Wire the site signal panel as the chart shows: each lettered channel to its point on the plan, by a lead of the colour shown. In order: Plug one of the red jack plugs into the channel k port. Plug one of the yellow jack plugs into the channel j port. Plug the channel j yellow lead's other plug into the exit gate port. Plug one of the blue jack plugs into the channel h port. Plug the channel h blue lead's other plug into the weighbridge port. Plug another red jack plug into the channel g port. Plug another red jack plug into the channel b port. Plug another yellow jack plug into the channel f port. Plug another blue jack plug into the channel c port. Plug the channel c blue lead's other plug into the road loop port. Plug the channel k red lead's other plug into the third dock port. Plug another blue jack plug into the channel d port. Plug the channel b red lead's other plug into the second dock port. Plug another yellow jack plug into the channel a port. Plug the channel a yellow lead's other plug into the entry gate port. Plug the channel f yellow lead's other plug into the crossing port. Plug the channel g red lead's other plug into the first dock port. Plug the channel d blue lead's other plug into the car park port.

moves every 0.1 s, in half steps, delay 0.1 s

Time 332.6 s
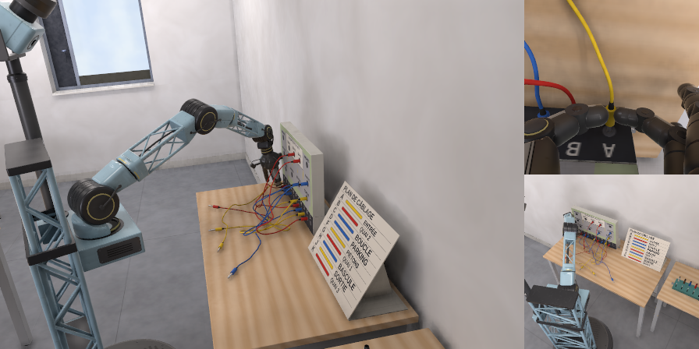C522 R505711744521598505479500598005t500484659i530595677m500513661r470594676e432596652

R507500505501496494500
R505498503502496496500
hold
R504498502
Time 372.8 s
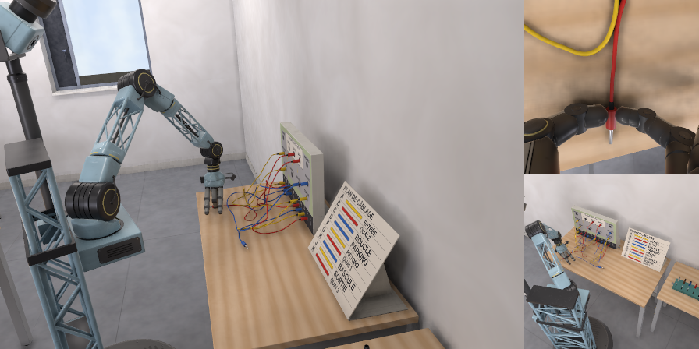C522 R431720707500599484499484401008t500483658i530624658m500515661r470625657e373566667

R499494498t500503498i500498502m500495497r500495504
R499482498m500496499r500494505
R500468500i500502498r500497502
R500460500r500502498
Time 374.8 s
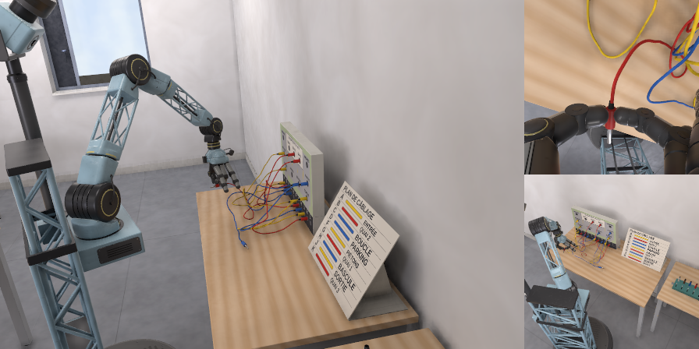C522 R438691706506599486565486425005t500484658i530612667m500513660r470607670e375548649

R552438498495416504500t500511493i500494504m500482489r500496502
R557446498495416504500t500512493r500496502
R562450502495416504500i500498501m500481488r500497501
R568454503496416501500t500513492i500497501r500497502
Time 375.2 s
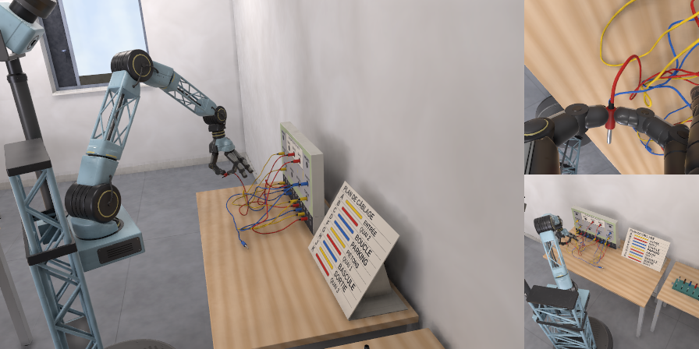C522 R448678706511599489596487476005t500484658i530607671m500513660r470601673e381544639

R572458504496416501500i500497502m500479487r500497502
R573462506497418500500i500495503r500497502
R575466505497420500500i500494503r500497501
R575470505496422498500i500497501
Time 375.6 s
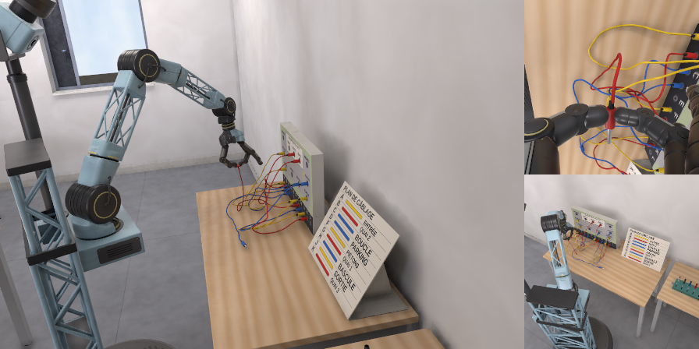C522 R463669707515599494593488535005t500484658i530604673m500513660r470597675e389543633

R578474505496422498500i500498501r500498500
R578478505498422497500i500497501
R578476502499422498500
R574472503499424498500
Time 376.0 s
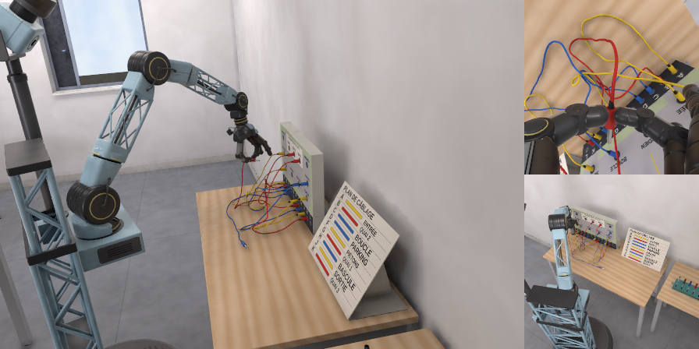C522 R479664708518598501560489580005t500484658i530599675m500513661r470594676e399545628

R572472504499424496500i500497501
R569476504499428496500
R568478503500436497500
R565486505500448497500
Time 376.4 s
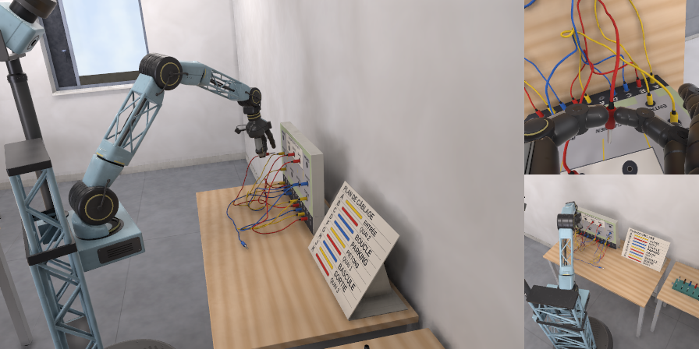C522 R493658708517598508510490599005t500484658i530595676m500513661r470594676e411548622

R553496506500466497500
R539500508502482499500
R523502507
R514502502
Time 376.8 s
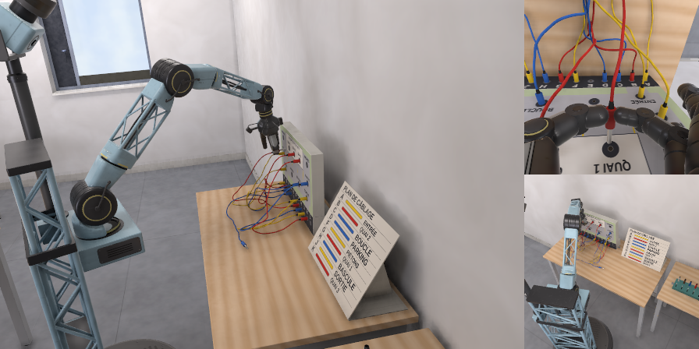C522 R505657710515598513483490598005t500484658i530594676m500513661r470594676e420553619

R506500501
hold
hold
hold
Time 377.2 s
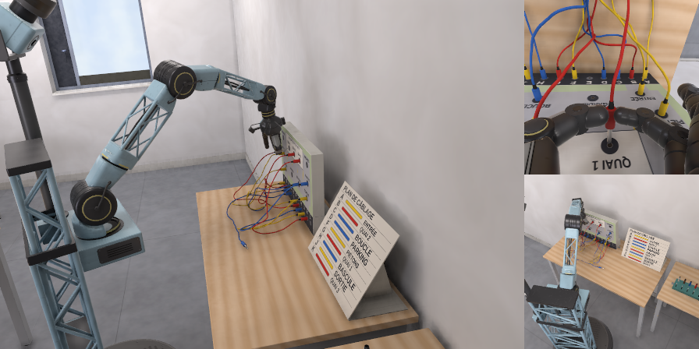C522 R507657710515598513482489598005t500484658i530594676m500513661r470594676e421555620

R500500500500498500500
hold
hold
hold
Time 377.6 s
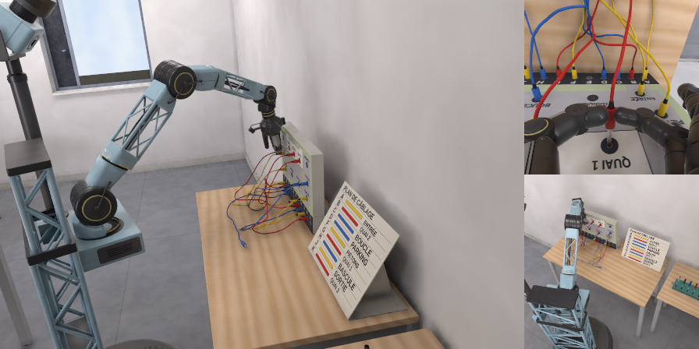C522 R507657710515598513481489598005t500484658i530594676m500513661r470594676e421555620

R503498500
R505498503499498498500
R509500505
R509500505
R510498503
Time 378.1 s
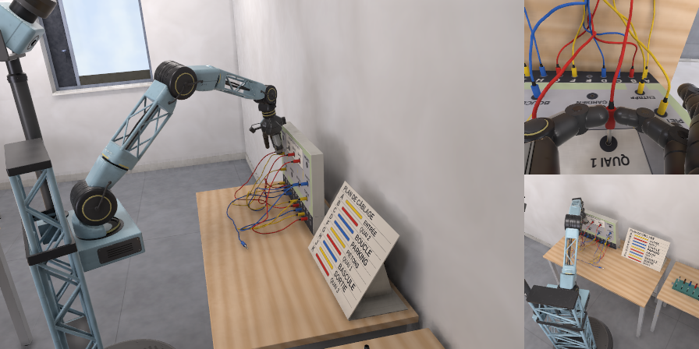C522 R508657711515598513480490598005t500484658i530594676m500513661r470594676e422555620

R510494500502498499500
R507492499
R504490499502498496500
R503488500501496494500
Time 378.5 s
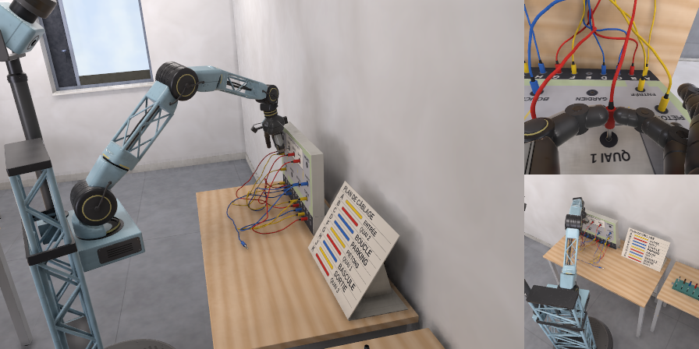C522 R509656711516598514480490597005t500484658i530594676m500512661r470594676e423556620

R503488500501496494500
R506492501501494494500
R508496501502494493500
R510498503502494493500
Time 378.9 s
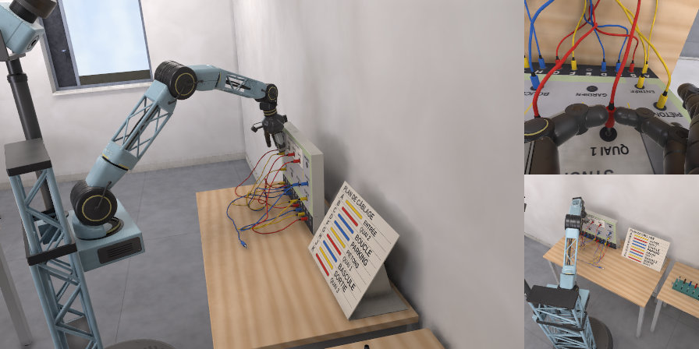C522 R510655711518597514477490597005t500484659i530594676m500513661r470594676e422555620

R510500503502494493500
hold
hold
hold
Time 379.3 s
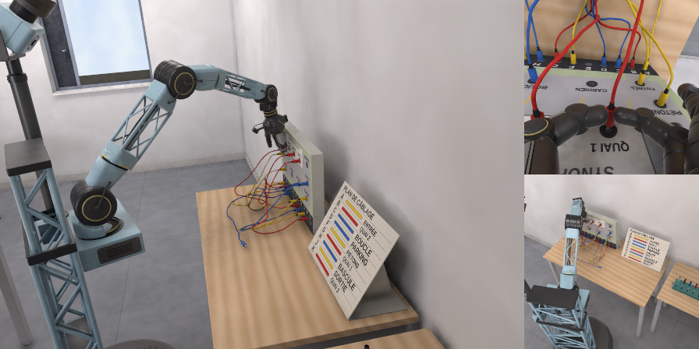C522 R512655711521596516474490596005t500484659i530594676m500513661r470594676e421554619

hold
hold
Rt500509495m500487493
R503498500t500502499m500498499
R500500500t500499500m500501500
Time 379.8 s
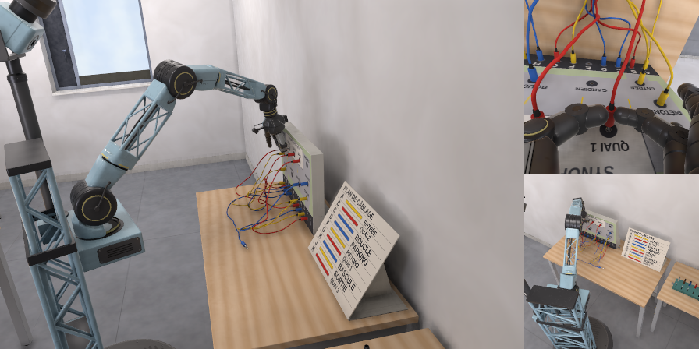C522 R512655711521596516474490596005t500484659i530594676m500513661r470594676e421554619

hold
R496500498t500498500m500501500
R493500498500498500500t500498500m500501500
R489500499502496499500t500497500i500504498m500503500r500504498
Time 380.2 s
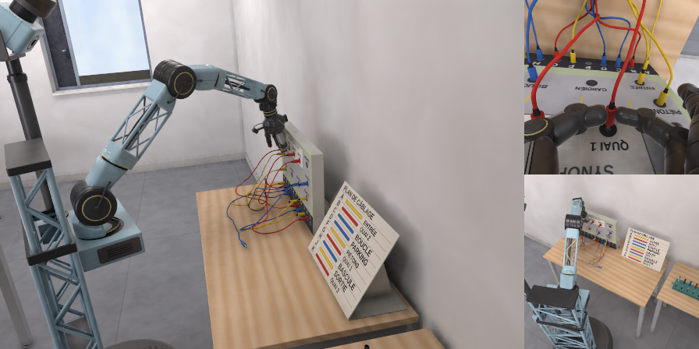C522 R512655711522596516473490596008t500483659i530594676m500514661r470594676e421554619

R483502498500492497500t500503499i500530481m500499499r500530481
R483504498500492497500t500506499r500530481
R486506498502492496500m500499499
R493508498502494496500t500500499m500499499
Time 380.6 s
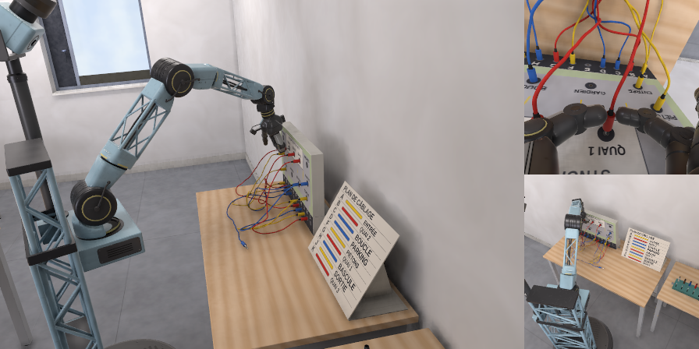C522 R509655711522596518469490594008t500483658i530617663m500514661r470617663e420552617

R499506498502494496500t500502498i500500499m500494497r500500501
R503504500t500506496i500495504m500488494r500494505
R508502501t500511494i500492506m500482490r500493506
R514500502t500511493i500492506m500482489r500492506
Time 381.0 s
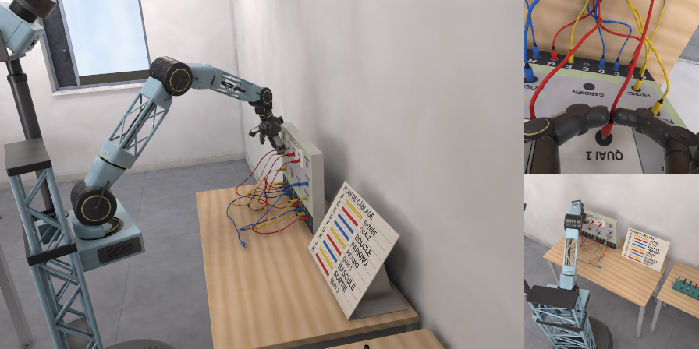C522 R508656710524595520465490593001t500486657i530622659m500511659r470622659e419551616

R522500503t500511494i500492506r500492506
R529500505i500492505r500492506
R535498506i500492505r500492505
R532498505t500511494i500492505m500482490r500492505
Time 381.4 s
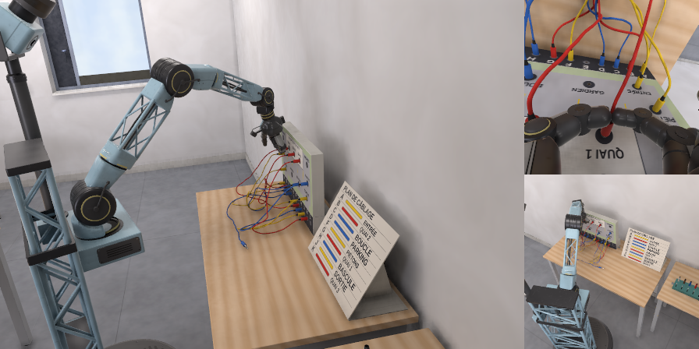C522 R511656711524595520465490593000t500487656i530612666m500509658r470613666e421553617

R527500505i500493504m500483490r500493504
R529500505t500507496i500501500m500488493r500501499
Rt500500499i500512493m500498499r500512492
Rt500495502i500515490m500505502r500516489
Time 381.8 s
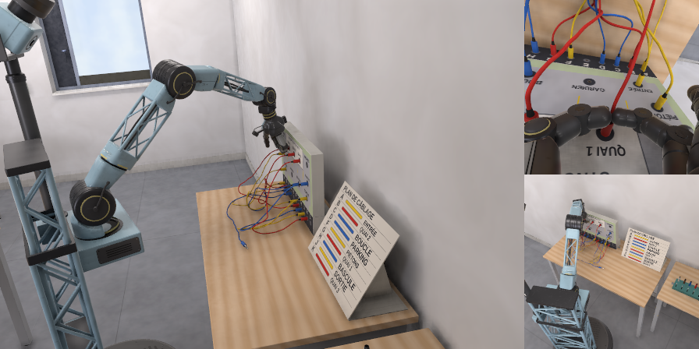C522 R512656711523595519465490593000t500487656i530605671m500510658r470605671e422554618

Rt500495502i500515489m500506503r500514490
Rt500495503i500510492m500507503r500509492
R528496503t500494504m500504502
R518496501t500493505m500501500
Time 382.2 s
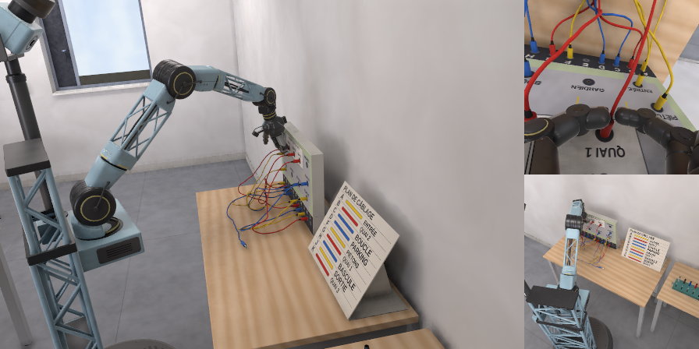C522 R512657712524595520465490593005t500486655i530623658m500515660r470622659e422554618

R512496499r500502499
R510498497t500492506r500501500
hold
Rt500493505
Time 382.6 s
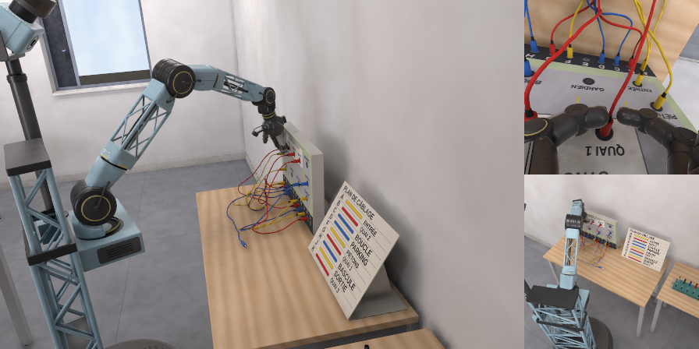C522 R512656712524595520465489593009t500484656i530625657m500516660r470626656e421553617

R504502499498498501500t500497502
R497498502t500502499
R497498502t500504497m500499500
Rt500501498m500502500
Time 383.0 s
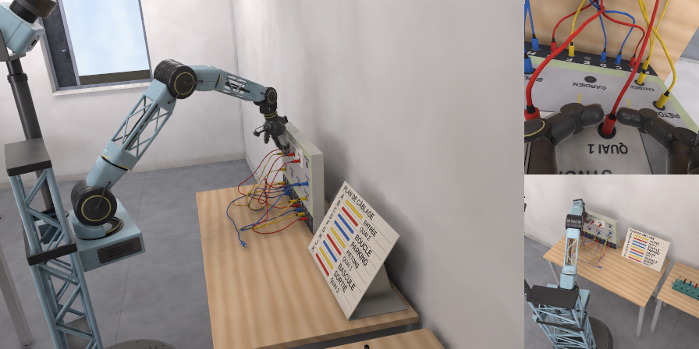C522 R513656711524595519464490593014t500478660i530625657m500516660r470625657e422554617

R497498500
R493492498t500499499
R484478492t500499499
R476468483500504500500m500501500
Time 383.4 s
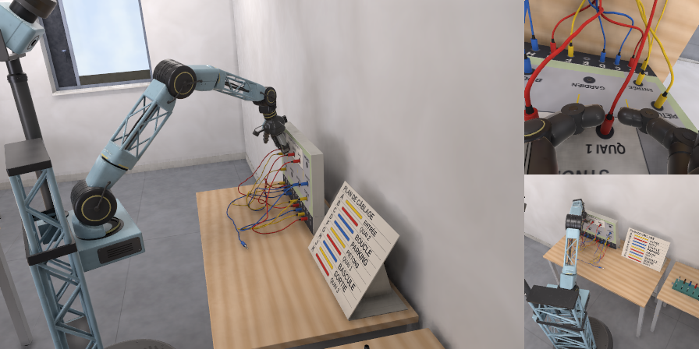C522 R512656712524595519464490593015t500480658i530625657m500518660r470625657e421554617

R462464464501512502500
R448472444501518504500
R439484426501526507500
R435498417501532507500
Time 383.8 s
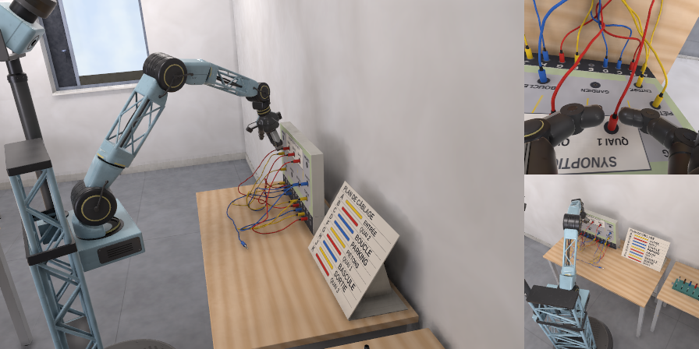C522 R505650705525595518471489595016t500479658i530625657m500519660r470625657e413546612

R436510413501536507500
R438518411502538509500
R445526414502538509500
R449534413502538509500
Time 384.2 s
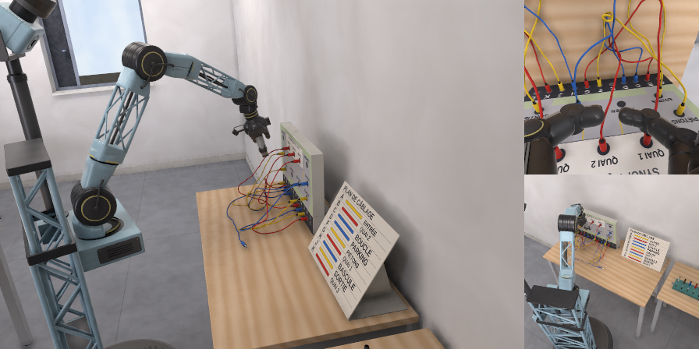C522 R492651688524596514496486599016t500479658i530625657m500519660r470625657e400535604

R449538413502538509500
R447538410503538508500
R444532409503538508500
R441526409505538509500
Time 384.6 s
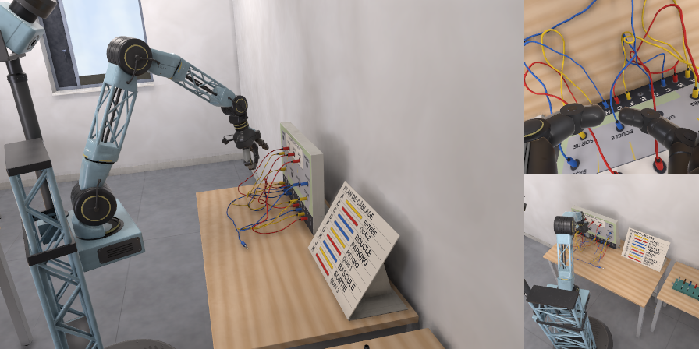C522 R481658670523597511523484596016t500479658i530625657m500519660r470625657e390530599

R442524406505538509500
R442526406506538508500
R447530407505536506500
R454538409505536506500
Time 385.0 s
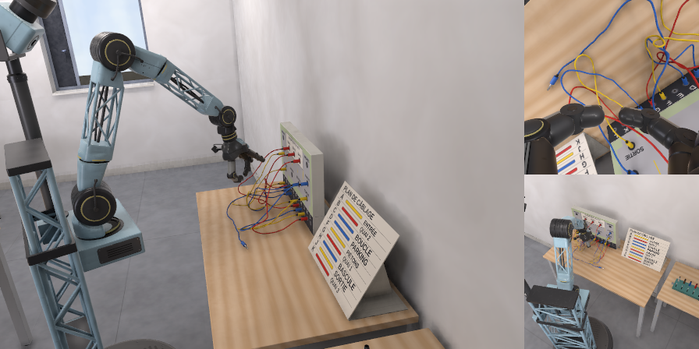C522 R468664651521597509549481585016t500479658i530625657m500519660r470625657e380525592

R469552415507538505500
R479566422508538507500
R494578428507534505500
R509586434507532505500
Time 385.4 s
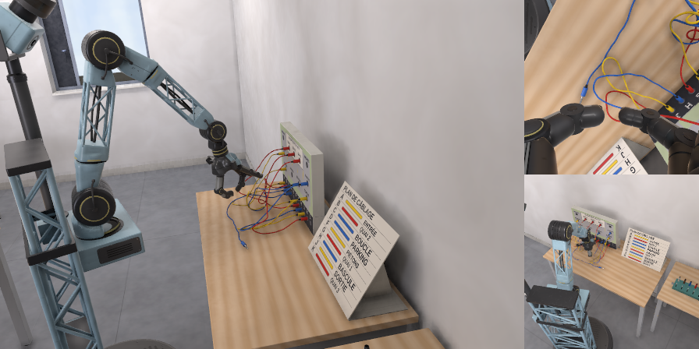C522 R461674633520598509570479568016t500479658i530625657m500519660r470625657e377524588

R520590444507530502500
R524594453506528501500
R522592467504520499500
R517588479503512500500
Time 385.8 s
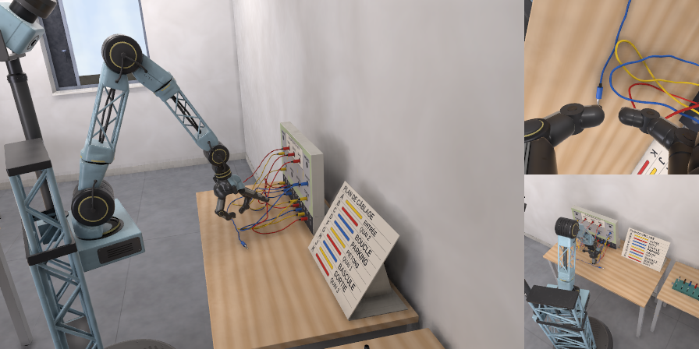C522 R464693621519598510584478550016t500479658i530625657m500519660r470625657e391529590

R507570489
R499548496
R497522500
hold
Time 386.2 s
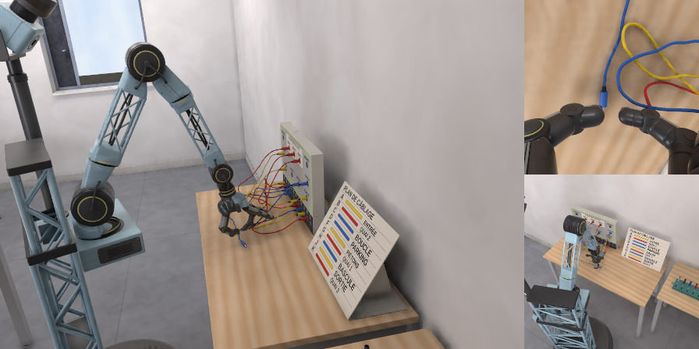C522 R466707619519598510587478545016t500479658i530625657m500519660r470625657e406535592

hold
hold
hold
R500514500500502500500
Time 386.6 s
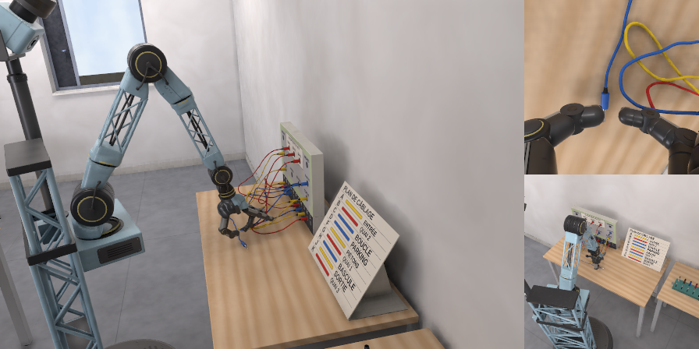C522 R466708618520598510587478545016t500479658i530625657m500519660r470625657e407536593

R498530501500504500500
R500546503500504500500
R501550504500504500500
R501542502
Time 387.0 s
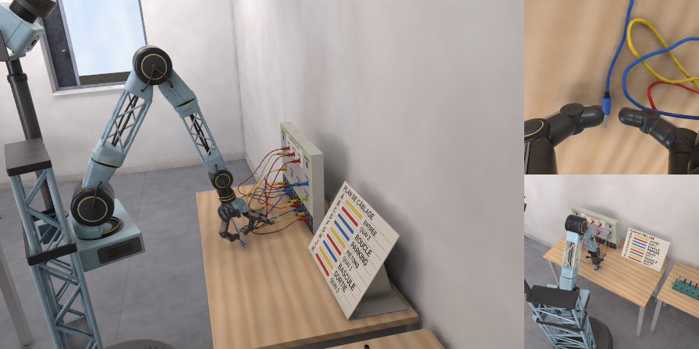C522 R466714619520598510588478543016t500479658i530625657m500519660r470625657e411539595

R500528500t500502500m500498500
R500514500t500505500m500495500
R498506501t500505500m500495500
Rt500504500m500495500
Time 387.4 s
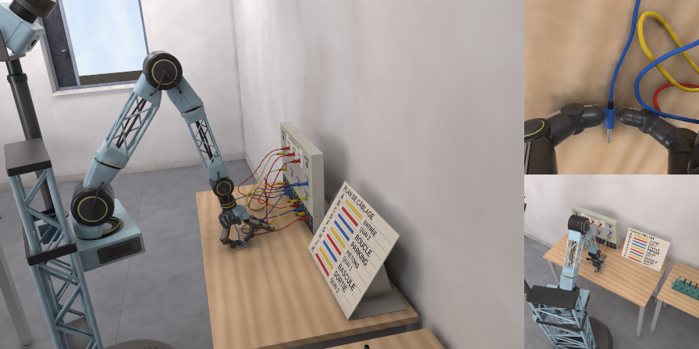C522 R466720619520598509588478542013t500480658i530625657m500517660r470625657e417543597

Rt500504500m500495500
Rt500499500m500499500
Rt500502499i500499501m500494497r500498501
R500494500t500503498i500497503m500493496r500497503
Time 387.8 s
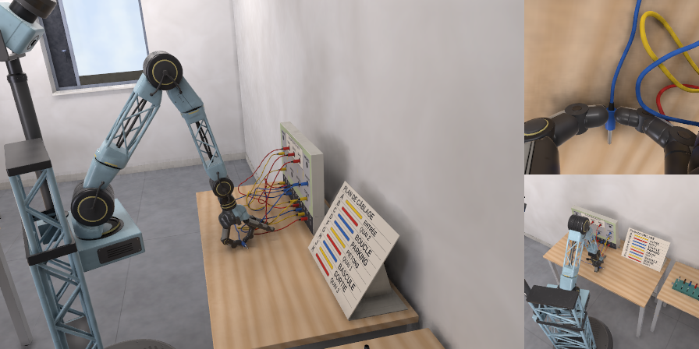C522 R466720619520598509588478542006t500484658i530625657m500513661r470625657e417543597

R499484498i500496503m500494497r500497503
R499470498i500496503m500494497r500494505
R499460498t500504498i500497503m500493497r500496503
R500456500i500494505m500492496
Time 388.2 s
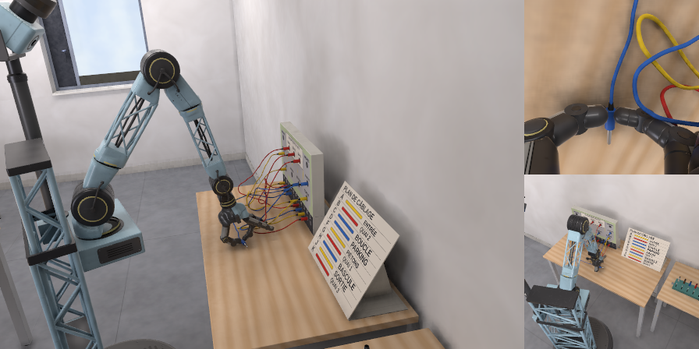C522 R465717619520598509588478542006t500483658i530620661m500513660r470621661e414541596

R501458502t500505497i500493505m500491495r500502499
R501474502t500506497i500496503m500490495r500503498
Ri500497502r500502498
R502500499t500507496i500496503m500489494
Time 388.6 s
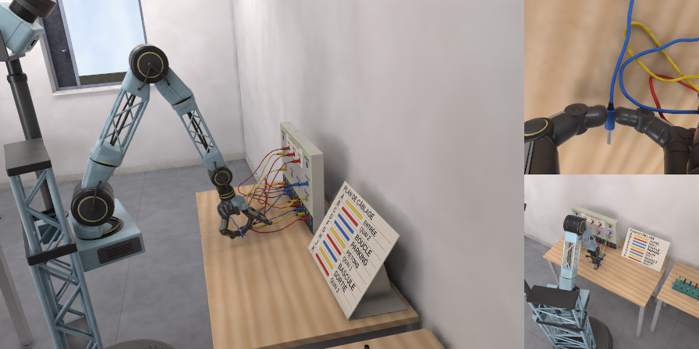C522 R466709619520597509588478542006t500483658i530614666m500513660r470616664e407537595

Rm500488493r500498501
Rt500508496i500496502m500487493r500495503
Ri500498501m500487492r500493505
R491494502t500509495i500497501m500486492r500493505
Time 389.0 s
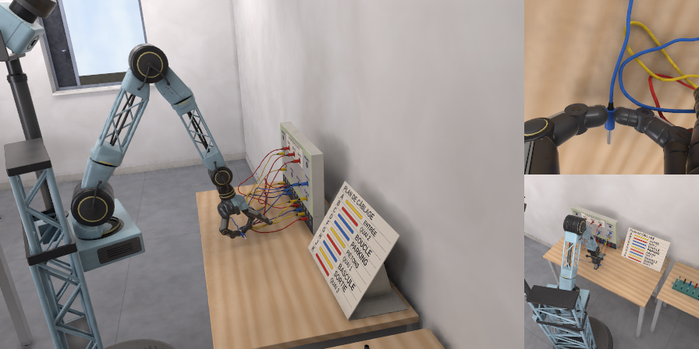C522 R466709619520598509588478542006t500483658i530610669m500512661r470614665e407537594

R472482504500498500500i500496502m500485491r500493504
R452464510500492500500
R434444516499486498500t500510494i500496502m500484490r500496502
R430430524497478500500t500511494i500497502m500483490r500497502
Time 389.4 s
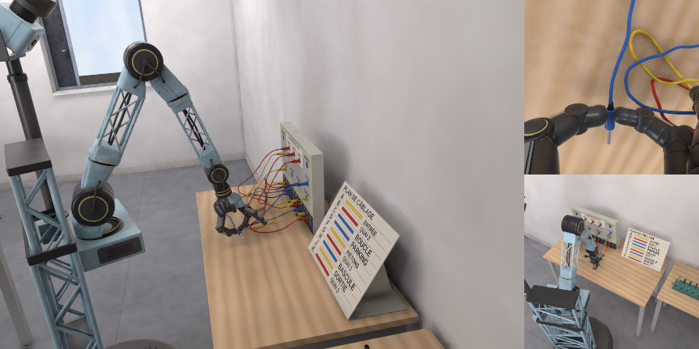C522 R461706620520598510587478544006t500483658i530606670m500512661r470605671e402534594

R436422535496472501500i500496502m500482489r500497502
R455426546494468502500t500512493i500497502m500481489r500496502
R473436559494468502500i500497502m500480488
R496448576493470501500t500513492i500497502m500480487r500497502
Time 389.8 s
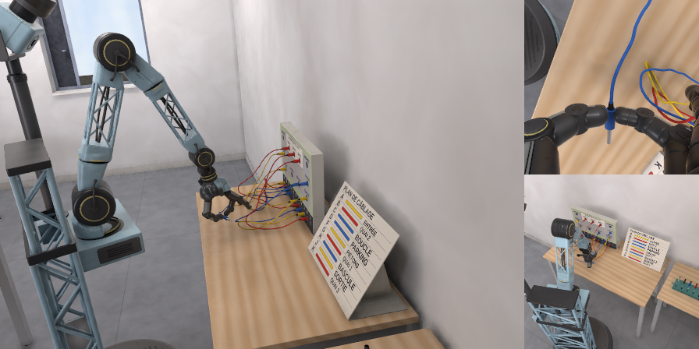C522 R448691627519598511577479560005t500484658i530602673m500513661r470602673e381525590

R520456591494472499500
R537460603494472499500t500514492i500496502m500478486r500497502
R544460605496472501500
R543460603497472500500
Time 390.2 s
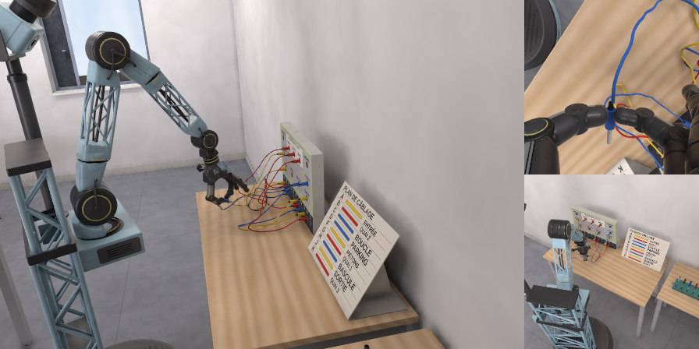C522 R451681644517598510563481575005t500484659i530599675m500512661r470599675e379525593

R542458602498474497500i500498501
R538456600498474497500
R539456599496472498500
R539456599498472497500
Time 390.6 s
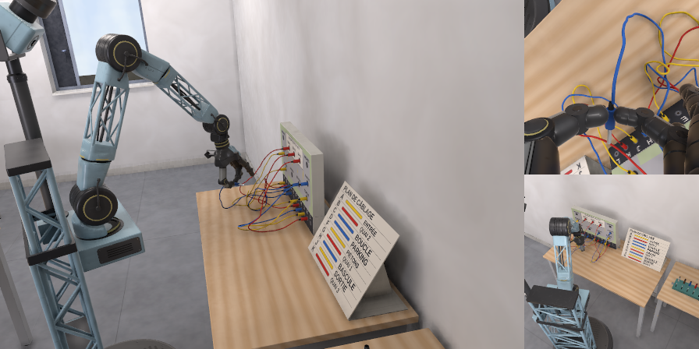C522 R460672665516598510547484586005t500484659i530596676m500513661r470597676e385528600

R539458602498472497500
R539458602498472497500
R542460602498474497500
R542462599499474496500
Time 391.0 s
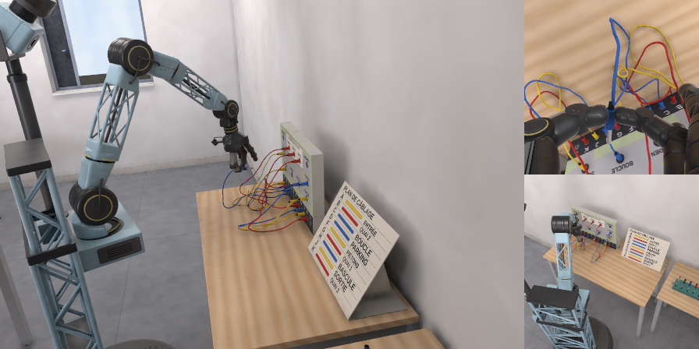C522 R468664686515598510529486595005t500484659i530596676m500513661r470597676e392532607

R542464599499472496500
R544468595499472496500
R548472594498474497500
R551474595499474496500
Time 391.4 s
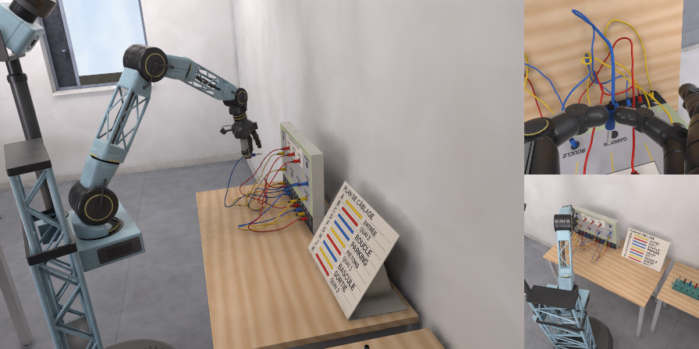C522 R477656706515598511510487599005t500484659i530596676m500513661r470597676e401540616

R555476596499474496500
R556480594499476496500
R556486588500476497500
R554494572500480497500
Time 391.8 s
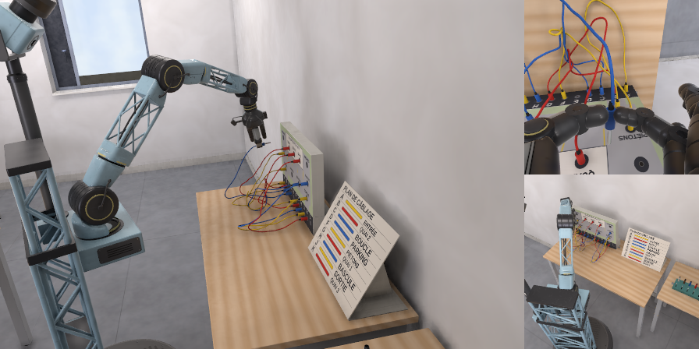C522 R488651725515598512491490599005t500484659i530596676m500513661r470597676e412552627

R551502546500488497500
R539506528
R528506513503498498500
R515504503
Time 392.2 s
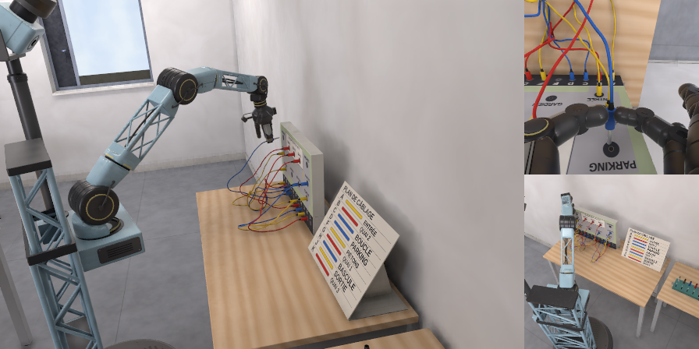C522 R498651736514598512481490598005t500484659i530596676m500513661r470597676e420564636

R507502499
hold
R500500500
hold
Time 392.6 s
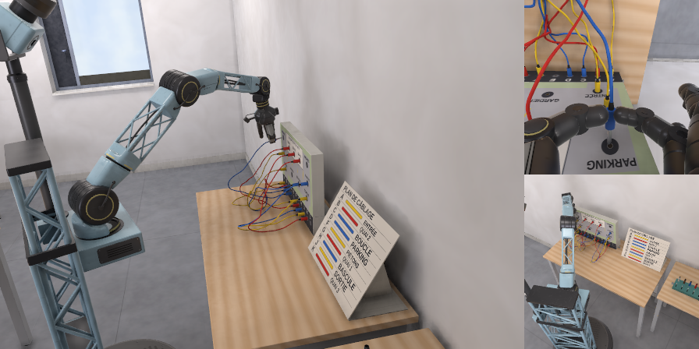C522 R500652737515598514481489598005t500484659i530596676m500513661r470597676e421565636

hold
hold
R502500503
R507500505
R509500505
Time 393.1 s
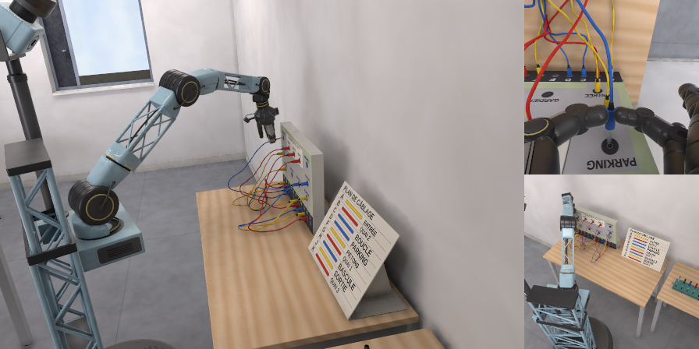C522 R501651737515598514481489598005t500484659i530596676m500513661r470597676e421565637

R511498504
R511496504499502498500
R510498503
R508496501500500497500
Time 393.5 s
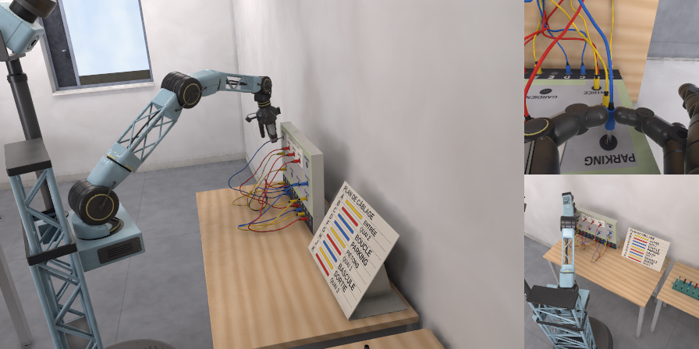C522 R503651738515598513481490598005t500484659i530596676m500513661r470597676e422567638

R508490501502498496500
R506486501502498496500
R506486501501498494500
R508490501501496494500
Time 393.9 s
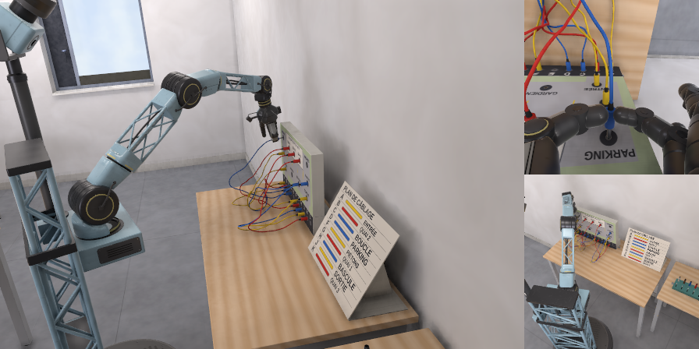C522 R504650738517598514481490598005t500484659i530596676m500512661r470597676e422567638

R510494503502494493500
R510496503502496493500
R508498504502496493500
R504500505
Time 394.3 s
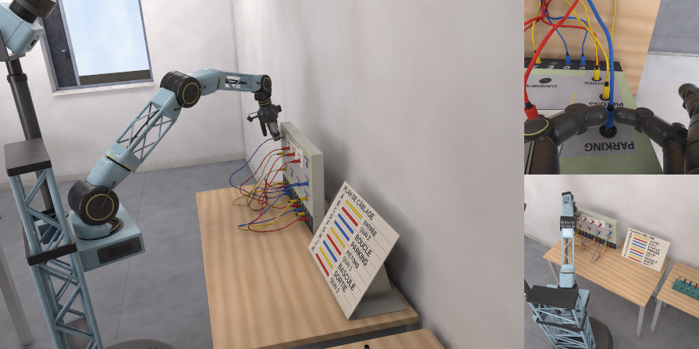C522 R506649738520597515478490597005t500483659i530596676m500512661r470597676e421566637

hold
hold
R501498502
hold
hold
